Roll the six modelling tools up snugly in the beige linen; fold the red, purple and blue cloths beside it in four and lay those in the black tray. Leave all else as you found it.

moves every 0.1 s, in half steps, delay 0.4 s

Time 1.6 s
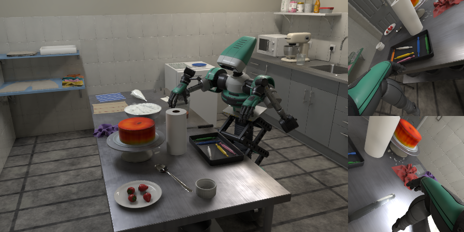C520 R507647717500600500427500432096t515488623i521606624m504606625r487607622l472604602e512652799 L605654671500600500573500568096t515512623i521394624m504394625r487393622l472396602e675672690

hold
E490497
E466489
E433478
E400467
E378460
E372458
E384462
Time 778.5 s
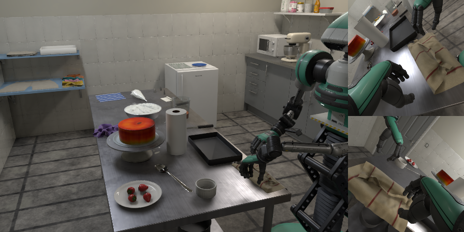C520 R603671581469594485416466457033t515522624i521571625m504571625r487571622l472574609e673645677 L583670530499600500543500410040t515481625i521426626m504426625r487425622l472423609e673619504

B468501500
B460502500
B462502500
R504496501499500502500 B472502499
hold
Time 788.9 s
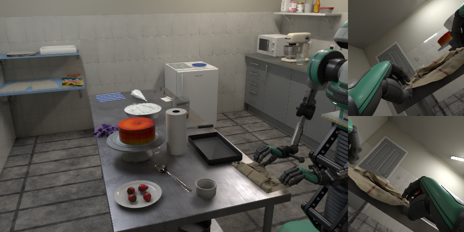C520 R605684588423550462455414478016t515531624i521562625m504563625r487561621l472563609e694647678 L620684543415550486550586509015t516468624i521439625m504437625r487440622l472438609e750649553

Rt500502500i500497500m500497500r500496500l500496500 Lt500498501i500502500m500503500r500504500l500504500
R500500500t500504500i500495500m500495500r500495500l500495500 Lt500496500i500504500m500505500r500506500l500505500
R500502500i500495500r500494500 L502502501497498501500t500494500i500504500m500505500l500505500
Rt500504500i500495500m500495500r500494500l500494500 L502504501t500495500i500504500m500505500r500506500l500505500
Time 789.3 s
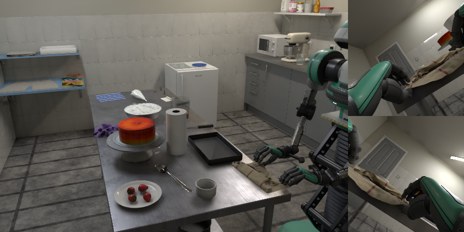C520 R605684588422550462455414478014t515532624i521562625m504562625r487561622l473562609e694647678 L620684543415550486550586509015t515468624i521438625m504438625r487438622l472436609e750649553

R502502501t500504500i500495500m500495500r500494500l500495500 L502504501t500496500i500504500m500505500r500506500l500505500
Ri500495500m500495500r500494500l500494500 Lt500495500i500504500m500505500r500506500l500505500
R502502501t500504500i500494500m500495500r500494500l500494500 L502500501t500495500i500505500m500505500r500506500l501505500
Rt499504500i500494499m500495500 Lt500495500i500505500m500505500l501505500
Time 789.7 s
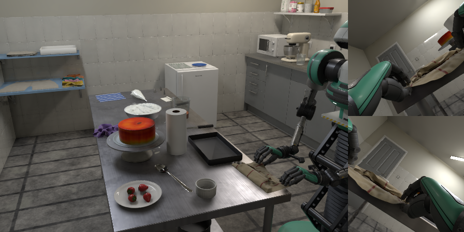C520 R605684588422550462455413478004t515537624i521556626m504556625r487553622l472556609e694647677 L620685543415550484549587509003t515462625i521443625m504444625r487446622l472443609e750649554

Rt500505500i500494498m500495500 L500500500t500494500i500506500m500505500l500504500
Rt500507499 Lt500493499i500507498
Rt500505499i499496499m500499500 Lt500492497i499505498m500503498
Rt501510497i499494498m500498498 Lt501485495i499509497m500506497
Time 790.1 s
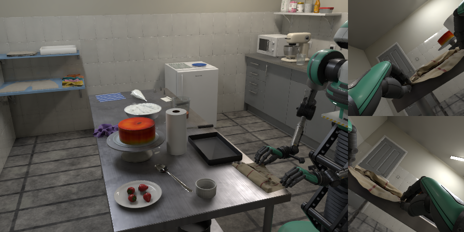C520 R606684588422550462455414478000t515539625i521552626m504551626r487547622l472549610e694647677 L620685543415550484549587509000t515460625i521446626m504449626r487452622l472448609e750649554

Rt501511496i499493497 Lt501481494i499510496
Rt501508497i499494498m500498499
Lm501505498
Li498511496
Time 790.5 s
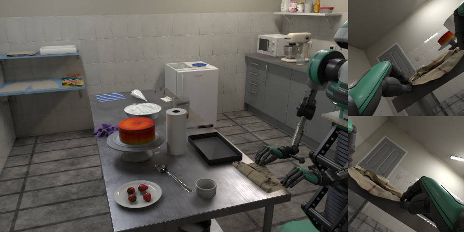C520 R606684588422550462455414478000t515539625i522552626m504549626r487546622l472549609e694647678 L620685543415550484549587508000t514461626i521449626m503451626r487453622l472451609e750649554

hold
R498498499501500498500 L498500499501500498500
R496492501505500493500 L496492499503502492500
R496486501506498489500 L494484498503502486500
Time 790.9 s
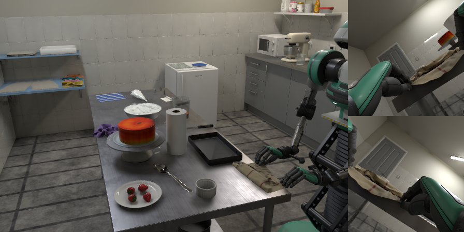C520 R606684588422550462455414478000t515539625i521551626m504548625r487546622l472549609e694647678 L620685543415550484549587508000t515459626i522447626m503451626r487453622l472451609e750649554

R496480499506496487500 L494480498503502484500
R494480498507496486500t501509498 L496480499503502484500
R495480496507496486500 L496482499503502484500
R497480497506496487500t501508498 L496484499503502486500
R500486500 L498490499501502492500
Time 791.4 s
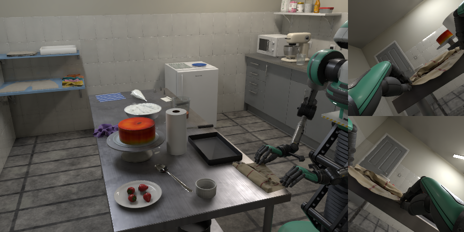C520 R605683588425555463450417475000t515539625i521551626m504548625r487546622l472549609e697647679 L619683543418555486555583509000t515459626i522447626m503452626r487453622l472451609e751649555

hold
hold
hold
hold
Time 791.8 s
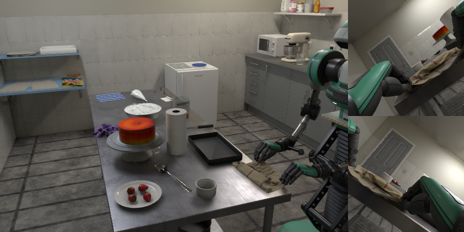C520 R605679587432564464444423469000t514540625i521552626m504548626r487546622l472549609e702647677 L619680543424564489564577510000t515459626i522447626m503452626r487453622l472451609e752648556

hold
hold
hold
hold
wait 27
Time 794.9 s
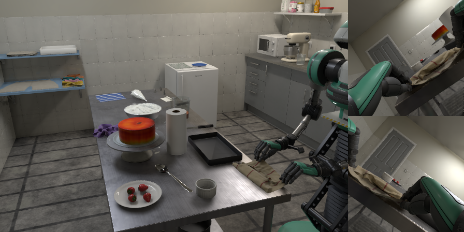C520 R605679587432564464444423469000t514540625i521552626m504548626r487546622l472549609e702647677 L619680543424564489564577510000t515459626i522447626m503452626r487453622l472451609e752648556

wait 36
Le499498510
hold
Le499498515
hold
Le498500512
R498496499501500496500 L499496497501500496500
R494494498502498494500 L499494497502498494500
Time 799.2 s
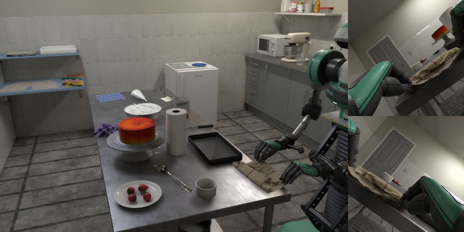C520 R605679588432564464444423470000t514540625i521552626m504548626r487546622l472549609e702647677 L619680543424564489564577509000t515459626i522447626m503452626r487453622l472451609e752648558

R490490499505498491500e511504487 L494490498501496492500
R486484497506496489500e505504487 L492488497502496488500
R484476497506494489500e478498507 L491486497503496486500
R482476496506494489500e448492533 L493488495503496486500e493502491
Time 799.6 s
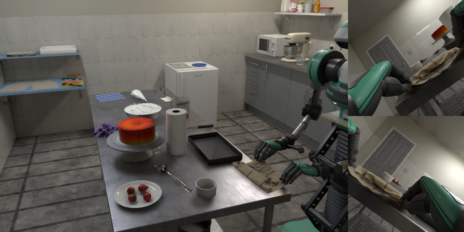C520 R604679588433565464442424469000t514540625i521552626m504548626r487546622l472549609e704648675 L619680543425566489565576510000t515459626i522447626m503452626r487453622l472451609e752648559

R484482497506496487500e431486542 L491488495503498486500e491504482
R487486495507496486500t501509497e430484537 L488486492503498486500e488506473
R486484493507496486500t501510497i499493498e433482530 L488486492505500487500e486506468
R484486492507498486500t501509497e436482520 L487486494505502487500
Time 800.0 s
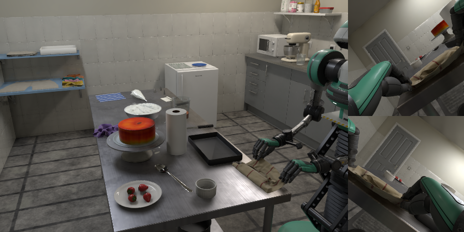C520 R602675587439571465438430464000t514540625i521552626m504548626r487546622l472549609e699647677 L618678542431572488571570513000t515459626i522447626m503452626r487453622l472451609e750648560

R482486492505498487500t501508498i500494498 L487488495505504487500
R482486492505498487500t501509497i500494498 L487488495505502487500e479504457
R482488492507498486500t501508497 L487490495505502485500e477502452
R482488492507498486500 L486490493503502484500e473500450
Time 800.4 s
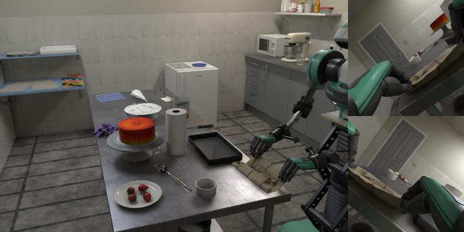C520 R598672586448579468432439459000t514539625i521551626m504548626r487546622l472549609e685644683 L615675541440579490578561516000t515459626i522447626m503452626r487453622l472451609e748650553

R482488492507496486500t501510497i499494498 L484490492503502486500e470498452
R482490492506496487500t501509498i499495498 L486494493505502487500e471498454
R485490495506498489500 L489496494504502489500
R491494495503500491500 L491494495503502491500
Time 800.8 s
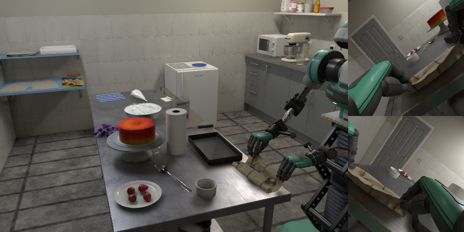C520 R595670584456585470428447456000t515539625i522551626m504548626r487546622l472549609e674641684 L613673540447585493583553516000t515459626i522447626m503452626r487453622l472451609e743650544

R494496498
R498498499
hold
hold
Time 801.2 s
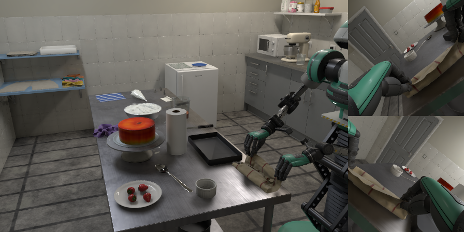C520 R592668583464589473424455452000t514539625i522550626m504548626r487546622l472549609e667638683 L611673538455589496588545516000t515459626i522447626m503452626r487453622l472451609e737650537

hold
hold
hold
hold
hold
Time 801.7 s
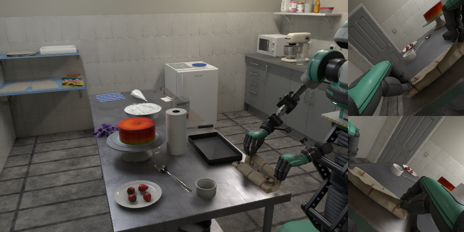C520 R592668582465590473424456453000t514539625i522550626m504548625r487546622l472549609e667638683 L610672538456590496588544516000t515459626i522447626m503452626r487453622l472451609e737650536

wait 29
R502500501 L502500501
R506500502 L506500502 B502500500
R509500503 L509500503 B505500500
R513500505 L513500505 B508500500
R517500506 L518502504 B510500500
R523500508 L523502506 B512500500
R526500511 L526500509 B514500500
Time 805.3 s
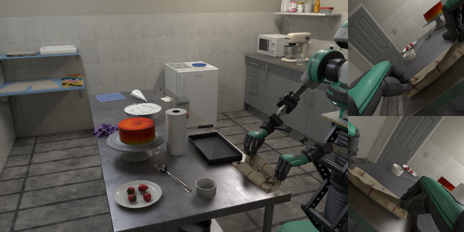C520 R592668583465590473424456453000t514539625i522550626m504548625r487546622l472549609e666638683 L611672539456590496588544516000t515459626i522447626m503452626r487453622l472451609e737650536

R528500512 L528500510 B515500500
R528500510 L528500510 B515501500
R530502510 L528500510 B515501500
R531500509 L530500510 B516500499
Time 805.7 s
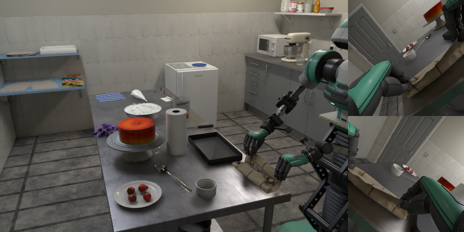C520 R592668582465590473424456453000t514539625i522550626m504548625r487546622l472549609e665638684 L611672538456590496588544516000t515459626i522447626m503452626r487453622l472451609e737649536

R528498510e511494518 L528498510 B515500499
R524500510e507492517 L524500510 B513500500
R521500507e511496512 L521500507 B511500500
R519500507 L519498507 B510500500
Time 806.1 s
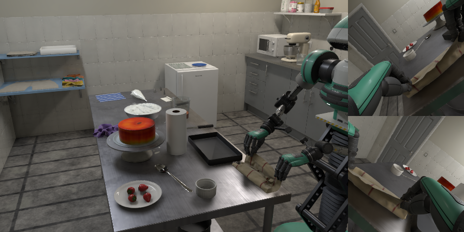C520 R592668582465590473424456453000t514539625i522550625m504548625r487546622l472549609e663638685 L611672538456590496588544516000t515459626i522447626m503452626r487453622l472451609e738649535

R513498505 L515498505 B507500500
R509500503 L509500503 B504500500
hold
hold
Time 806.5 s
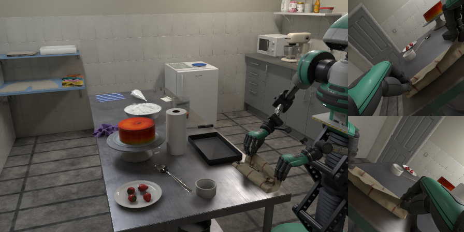C520 R592668583465590473423456453000t514539625i522550625m504548625r487546622l472549609e661637686 L610672538456590496588544516000t515459626i522447626m503452626r487453622l472451609e737648535

hold
L500500500
hold
hold
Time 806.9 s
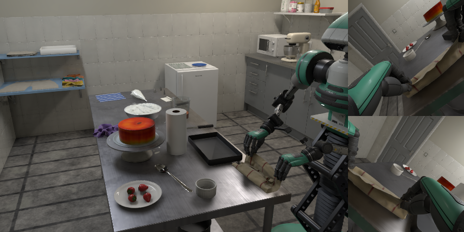C520 R592668583465590473423456453000t514539625i522550625m504548625r487546622l472549609e661637686 L611672538456590497588544516000t515459626i522447626m503452626r487453622l472451609e738647535

hold
hold
hold
hold
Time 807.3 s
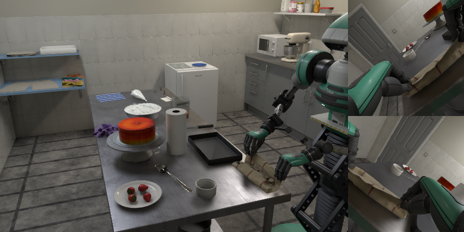C520 R592668583465590473423456453000t514539625i522550626m504548625r487546622l472549609e661637686 L611672538456590496588544516000t515459626i522447626m503452626r487453622l472451609e738647535

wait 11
R500500500501500498500 L500500500501500498500
R496500499502500494500 L496498499502500494500
R492498497504498489500 L492496497504500489500
R491498497506498483500 L491496495506502483500
R486496497510498478500t501510497m500498499 L489498496510502478500
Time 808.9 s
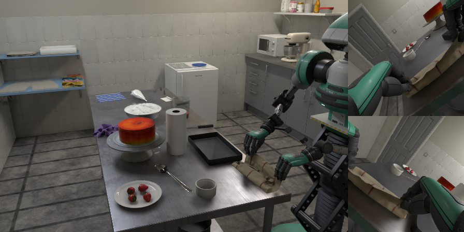C520 R592668583466590474423457453000t514539625i522550626m504548626r487546622l472549609e660637686 L611672539457590497589543516000t515459626i522447626m503452626r487453622l472451609e737647535

R485496495510498476500 L489498496510502476500
R485496495510498476500t502511497i499494498 L489498496508502475500
R487498495508498475500t502512497i499493498 L487498495508502475500
R489498496508498475500t502513496m501497499 L487496495508502475500
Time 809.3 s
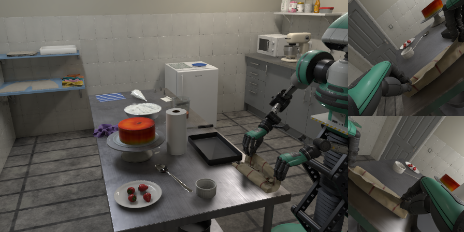C520 R591668582476594477420468450000t514539625i522550626m504548626r487546622l472549609e654635685 L609672538467594501593533517000t515459626i522447626m503452626r487453622l472451609e731648531

R489498496510498476500t502511496 L489498496508500475500
R489500496510498476500t501510497i499493498m501497499 L489498496510500476500
R487500494508498475500t501509497 L489498494510502476500
R487500494508498475500t501508498i499494498m500498499 L489498494510502476500
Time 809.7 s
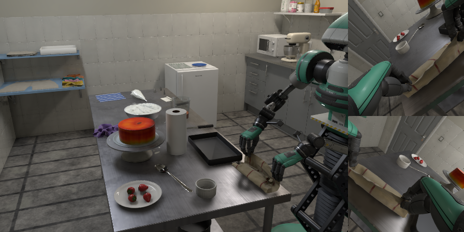C520 R588668582493598484416486448000t514540625i522551626m503548626r487546622l472549609e646633680 L607672537484598507597515517000t515459626i522448626m503452626r487453622l472451609e721649528

R487500495508498475500 L491500497508502475500
R489502496510500476500 L492502497508500475500
R489502496510500478500 L492502499508502475500e452486479
R489502496510498478500 L491502497508502475500e452480468
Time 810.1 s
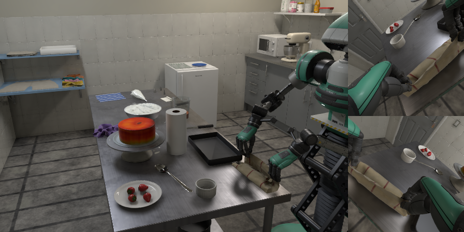C520 R586668581513599491416507446000t514539625i522551626m504548626r487546622l472549609e639632674 L606672537504599516598494517000t515459626i522448626m503452626r487453622l472451609e710648526

R489502496510498476500 L491502495508502475500e453480477
R489502494510498476500 L491502495508502475500
R491502495512496479500 L491502497508502477500
R493504495512496479500 L490502499506504477500e455478484
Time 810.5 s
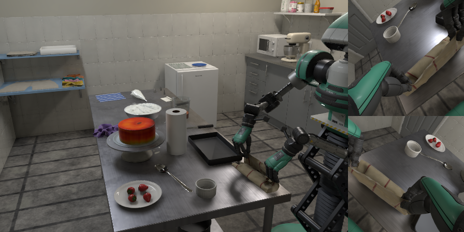C520 R585669580528596497419522446000t514540625i522551626m504548626r487546622l472549609e634631667 L605672537519596520596478515000t515459626i522448626m503452626r487453622l472451609e700646523

R491504497512498477500 L492502497507504475500e455472476
R489504496510498476500 L493502495507502475500e455472482
R489502494510498478500t501509497 L492502497508502475500e458470488
R491504495511496481500 L492504497508502477500e460470486
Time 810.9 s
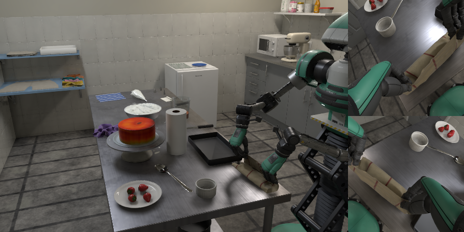C520 R583669579544590506425540447000t514540625i522551626m504548626r487546622l472549609e629628659 L603673536536590525591460511000t515459626i522448626m503452626r487453622l472451609e690642521

R493502495508498484500 L494502498506502483500e469476491
R496502499506498489500 L496502499504502489500
R498500499
hold
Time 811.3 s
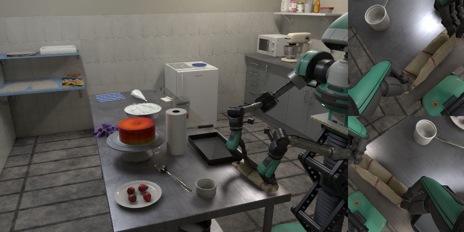C520 R582670579558581513434556449000t514540625i522551626m504548626r487546622l472549609e624624650 L603673536552580529583444507000t515459626i522448626m503452626r487453622l472451609e681635517

R500500500500500500500
hold
hold
hold
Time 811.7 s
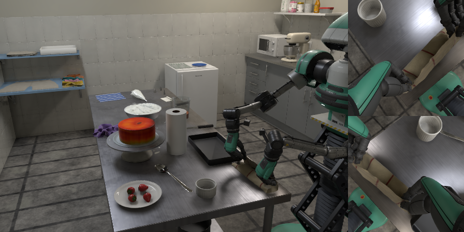C520 R581670578561577516438560450000t514540625i522551626m504548626r487546622l472549609e623622646 L602673536556577530580440505000t515459626i522448626m503452626r487453622l472451609e678633517

hold
hold
hold
hold
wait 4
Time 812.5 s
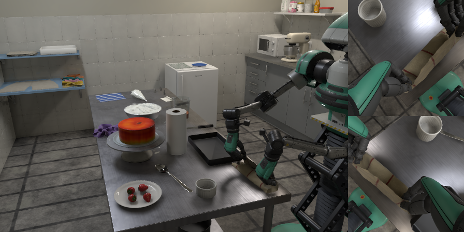C520 R581670578562577516438560450000t514540625i522551626m504548626r487546622l472549609e623622646 L602673535556577530580440505000t515459626i522448626m503452626r487453622l472451609e678633517

hold
hold
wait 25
R498500499501500498500 L499500497499500497500
R494502498502500494500 L495502496500500494500e486486491
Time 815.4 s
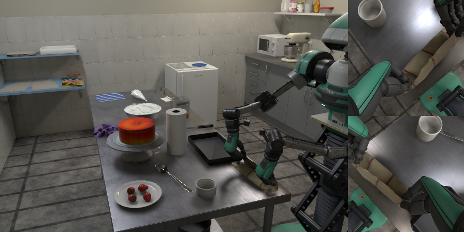C520 R581670578562577516438560450000t514540625i522551626m504548626r487546622l472549609e623622646 L602673535556577530580440505000t515459626i522448626m503452626r487453622l472451609e678633517

R491504495505500493500 L493504495501500492500e481482489
R489504494505500493500 L491504495503500492500e479480493
R489504494505502493500 L491504495503500492500e480482497
R489504496505502493500 L493502495501500492500e480480497
R491506497505500493500 L495504496501498492500e482484498
R491504497503500492500 L494504498503498492500
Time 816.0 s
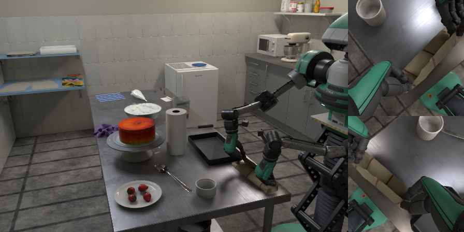C520 R580671578565574518440564451000t514540625i522551626m504548626r487546622l472549609e622620642 L601674535560574530577436505000t515459626i522448626m503451626r487453622l472451609e675630516

R494506498502500494500 L495504496502498494500
R495504496501500496500 L497502497502500494500
R496504499
L500500500
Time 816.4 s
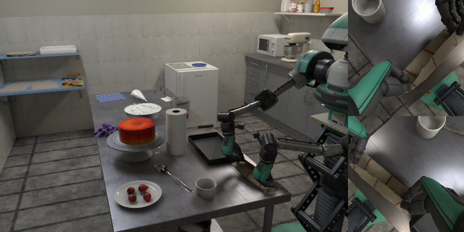C520 R578672577569570519443568454000t514540625i522551626m504548626r487546622l472549609e620616636 L600675534564570532573432505000t515459626i522448626m503451626r487453622l472451609e671627516

hold
hold
hold
hold
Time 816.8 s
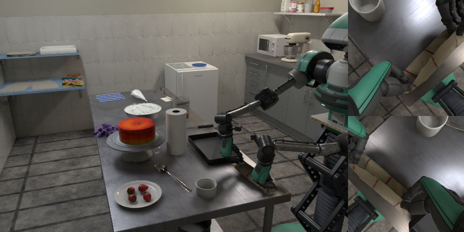C520 R577673576571568520445570455000t514540625i522551626m504548626r487546622l472549609e620614633 L599675533566568533571429504000t515459626i522448626m503451626r487453622l472451609e669625516

hold
hold
hold
hold
hold
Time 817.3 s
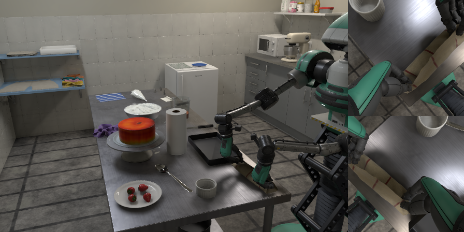C520 R577673577571568520445570455000t514540625i522551626m504548626r487546622l472549609e620615633 L599675534566568533571430504000t515459626i522448626m503451626r487453622l472451609e669625516

hold
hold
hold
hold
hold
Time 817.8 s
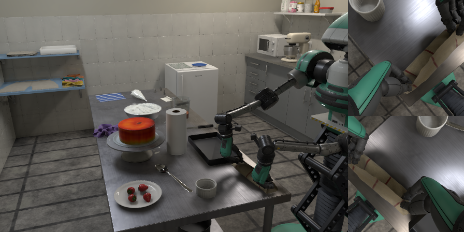C520 R577673577571568520445570455000t514540625i522551626m504548626r487546622l472549609e620615633 L599675534566568533571430504000t515459626i522448626m503451626r487453622l472451609e669625516

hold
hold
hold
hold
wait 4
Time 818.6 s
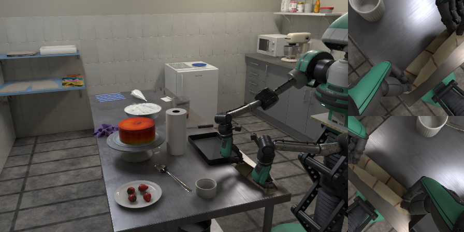C520 R577673577571568520445570455000t514540625i522551626m504548626r487546622l472549609e620615633 L599675534566568533571430504000t515459626i522448626m503451626r487453622l472451609e669625516

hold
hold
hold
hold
